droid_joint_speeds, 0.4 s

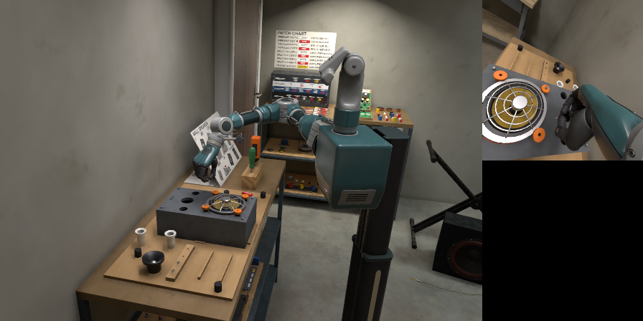R joints 101 82 -105 113 104 -51 -25, 468 -266 198, 1 0 -100, 64 77 1, 0, tips 17 35 106, 19 54 107, 7 43 71, -10 40 63, -22 39 57. Torso joints 761. Base. Camera 469 1100 836, -9 -92 -37, -100 8 2

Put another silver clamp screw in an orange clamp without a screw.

[-0.14, 0.17, -0.04, 0.02, 0.05, 0.07, -0.27, 1.00, 0.000, 0.000, 0.000, 0.000, 0.000, 0.000, 0.000, 0.000, 0.000, 0.000, 0.000, 0.000, 0.000, 0.000, 0.000, 0.000, 0.000, 0.000, 0.000]
